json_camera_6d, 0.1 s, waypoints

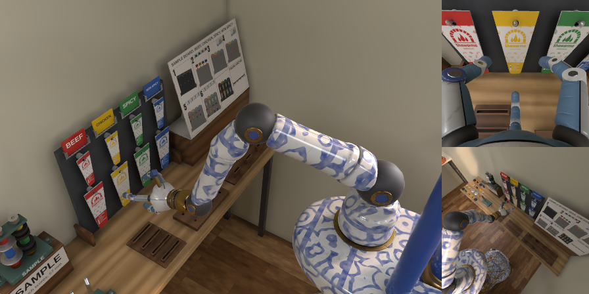R -256 146 1302, -78 -5 63, 63 -6 78, 90, tips 0 -53 147, 46 27 147, -46 26 147. Base. Camera 1088, 0 -76 -65
{"arm": {"position": [-0.256, 0.146, 1.302], "rotation": [-0.001, -0.997, -0.080, 0.627, -0.063, 0.776], "gripper": 0.090, "thumb": [0.000, -0.053, 0.147], "index": [0.046, 0.027, 0.147], "middle": [-0.046, 0.026, 0.147]}, "base": [0.000, 0.000, 0.000]}

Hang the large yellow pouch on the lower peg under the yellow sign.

{"arm": {"position": [-0.218, 0.148, 1.276], "rotation": [0.002, -0.996, -0.089, 0.626, -0.068, 0.777], "gripper": 0.104, "thumb": [0.000, -0.062, 0.147], "index": [0.053, 0.031, 0.147], "middle": [-0.053, 0.030, 0.147]}, "base": [-0.001, 0.000, 0.000]}
